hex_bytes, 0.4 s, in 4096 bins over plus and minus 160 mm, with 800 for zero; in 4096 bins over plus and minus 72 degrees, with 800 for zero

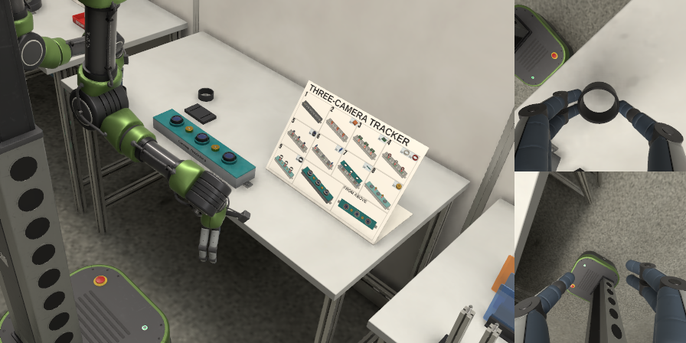R -30 1020 960, 0 100 0, -15 0 -99, 73, tips 0 -46 145, 12 44 147, -12 45 146. L -397 1069 1707, 0 100 1, 0 -1 100, 48, tips 0 32 144, 12 -33 146, -12 -33 146. Base. Camera 1123, 5 63 77, 100 -8 0

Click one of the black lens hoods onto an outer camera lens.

8008008008008008006C780080080080080080080080080041750D5ED80D8037D2BD0800800800800800800800800800800800800
